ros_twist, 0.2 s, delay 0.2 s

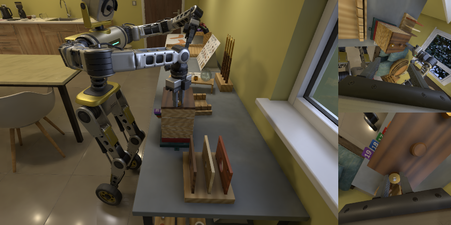R 493 -167 244, 0 1 -100, 44 90 1, 27. L 457 154 409, -3 -74 -68, 34 -64 69, 75. Base. Camera 662 -854 653, -24 80 -55, 96 29 0

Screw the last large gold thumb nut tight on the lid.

right_twist: {linear: {x: 0.000, y: 0.000, z: 0.000}, angular: {x: 0.00, y: 0.02, z: -1.40}}
right_gripper: {position: 0.023}
left_twist: {linear: {x: 0.000, y: 0.000, z: 0.000}, angular: {x: 0.00, y: 0.00, z: 0.00}}
left_gripper: {position: 0.075}
cmd_vel: {linear: {x: 0.000, y: 0.000}, angular: {z: 0.00}}
